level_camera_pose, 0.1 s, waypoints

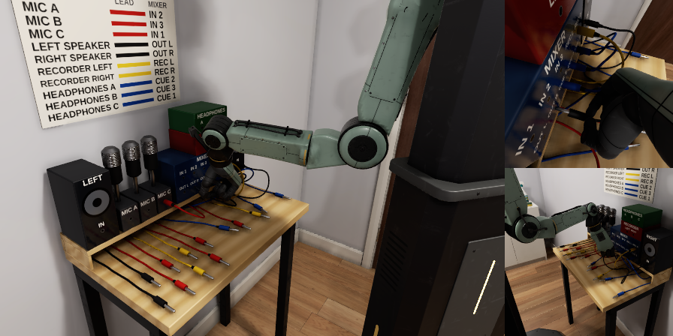R -124 474 873, -49 87 -2, 63 36 68, 0, tips 20 46 129, 25 65 131, 8 53 81, -14 50 72. Base. Camera 539, 1 39 92, 100 -2 0
R469619468451587498563536568000t500500500i500500500m500500500r500500500 B500500500

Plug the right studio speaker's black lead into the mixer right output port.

R469616469456590498563532571000t503509495i502490494m500501498r500501498 B501500500
